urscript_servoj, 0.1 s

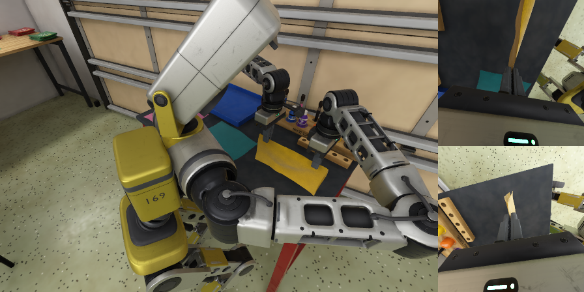R joints 95 39 -79 110 98 -102 -37, 398 -131 165, 0 0 -100, -94 -33 0, 2. L joints 111 24 -94 114 -71 87 18, 337 39 166, 0 0 -100, -94 -33 0, 2. Torso joints 254. Base. Camera -55 -419 648, 31 68 -66, 90 -44 -3
servoj([1.6546, 0.6735, -1.3802, 1.9140, 1.7178, -1.7769, -0.6461]) # right
rq_move(250) # right
servoj([1.9310, 0.4232, -1.6422, 1.9917, -1.2366, 1.5118, 0.3117]) # left
rq_move(250) # left
set_torso([0.254])
set_base([0.000, 0.000, 0.0000])

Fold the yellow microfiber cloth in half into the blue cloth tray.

servoj([1.6569, 0.6759, -1.3782, 1.9222, 1.7194, -1.7776, -0.6402]) # right
rq_move(245) # right
servoj([1.9343, 0.4238, -1.6402, 1.9987, -1.2360, 1.5115, 0.3185]) # left
rq_move(246) # left
set_base([-0.010, 0.000, 0.0000])
